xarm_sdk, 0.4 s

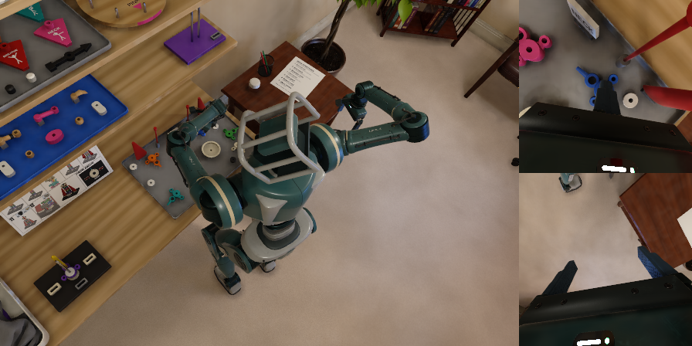R 169 -518 226, 0 0 -100, 99 -17 0, 110. L 544 16 38, 30 30 -91, 71 -71 0, 0. Base. Camera -331 508 1553, 31 -36 -88, -54 -83 15
right.set_servo_cartesian([169.0, -517.5, 226.0, 179.9, 0.0, 80.1])
right.set_gripper_position(850)
left.set_servo_cartesian([544.0, 15.9, 37.9, -179.8, -25.1, 44.9])
left.set_gripper_position(0)
base.move(0.0, 0.0, 0.0)

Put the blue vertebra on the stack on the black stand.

right.set_servo_cartesian([168.9, -517.5, 226.1, 179.9, 0.0, 80.1])
left.set_servo_cartesian([543.7, 13.9, 33.7, -179.9, -25.2, 44.9])
left.set_gripper_position(4)
base.move(0.1, -0.2, 0.0)
